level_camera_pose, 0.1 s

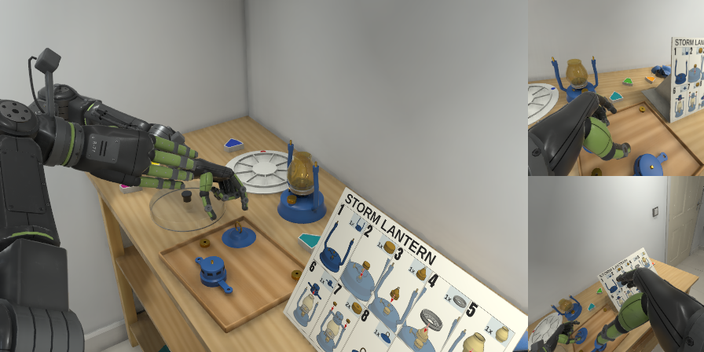R -175 418 746, 26 60 76, 95 -2 -31, 96, tips 15 -12 123, 21 106 124, 4 106 125, -13 107 122, -28 104 102. L -97 739 1049, 30 75 -59, -89 0 -45, 42, tips 15 -8 124, 15 -86 125, 6 -43 74, -10 -41 66, -22 -39 59. Base. Camera 870, -1 53 85, 100 2 0
R456605436526560576595498469096t500500500i500500500m500500500r500500500l500500500 L476685512530575441411500455042t500500500i500500500m500500500r500500500l500500500 B500500500

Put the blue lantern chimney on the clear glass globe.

L472687507523575438406500465042t500501500l500501500
